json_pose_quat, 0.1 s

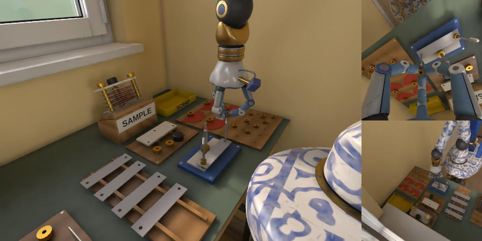R 359 -95 103, 0 0 -100, 87 50 0, 10, tips 0 -16 131, 10 6 131, -10 6 132. Base. Camera 149 348 365, 56 -67 -49, -78 -62 -5
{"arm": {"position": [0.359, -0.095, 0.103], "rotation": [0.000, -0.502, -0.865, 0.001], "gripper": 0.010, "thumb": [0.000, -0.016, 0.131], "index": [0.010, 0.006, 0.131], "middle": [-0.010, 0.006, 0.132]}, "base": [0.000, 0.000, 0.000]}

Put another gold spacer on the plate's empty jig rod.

{"arm": {"position": [0.360, -0.095, 0.095], "gripper": 0.000, "thumb": [0.000, -0.011, 0.129], "index": [0.005, 0.003, 0.127], "middle": [-0.004, 0.003, 0.128]}}
